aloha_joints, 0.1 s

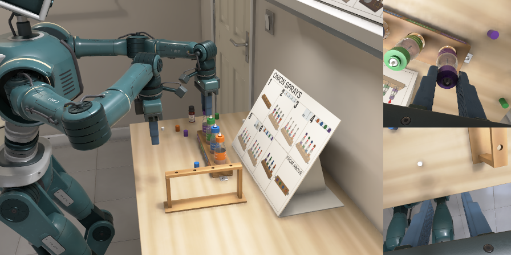R joints 95 62 -85 125 -83 96 -116, 362 -233 1030, 1 0 -100, 0 -100 0, 39. L joints 84 6 -79 58 -101 96 59, 564 25 977, 0 0 -100, -14 99 0, 26. Torso joints 412. Base. Camera 301 -1313 1575, 14 89 -44, 98 -17 -4
[1.467, 0.111, -1.375, 1.014, -1.756, 1.671, 1.029, 0.23, 1.661, 1.080, -1.489, 2.190, -1.445, 1.673, -2.020, 0.35, 0.412, 0.000, 0.000, 0.000]

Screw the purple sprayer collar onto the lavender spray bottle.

[1.467, 0.111, -1.376, 1.016, -1.757, 1.671, 1.031, 0.00, 1.661, 1.080, -1.489, 2.190, -1.445, 1.673, -2.020, 0.35, 0.412, 0.000, 0.000, 0.000]
